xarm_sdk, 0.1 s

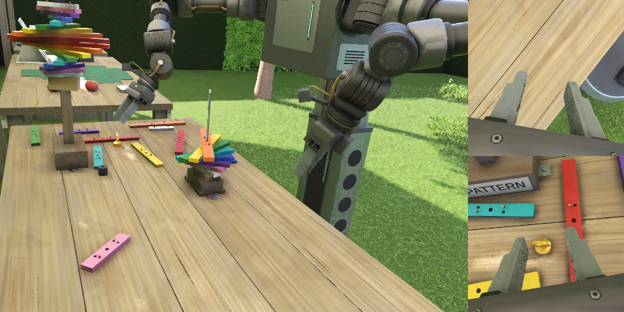R 608 -199 90, 66 10 -75, 14 -99 -1, 42. L 333 394 134, 19 -37 -91, -89 -45 0, 42. Base. Camera 817 972 427, -44 -82 -36, -89 44 9
right.set_servo_cartesian([608.2, -199.0, 90.1, -179.5, -41.7, 7.7])
right.set_gripper_position(326)
left.set_servo_cartesian([333.3, 393.8, 133.8, -179.7, -24.8, -63.1])
left.set_gripper_position(327)
base.move(0.0, 0.0, 0.0)

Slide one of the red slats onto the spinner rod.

right.set_servo_cartesian([620.4, -225.2, 70.9, -179.9, -42.2, 2.0])
left.set_servo_cartesian([333.3, 394.2, 133.5, -179.7, -24.8, -63.1])
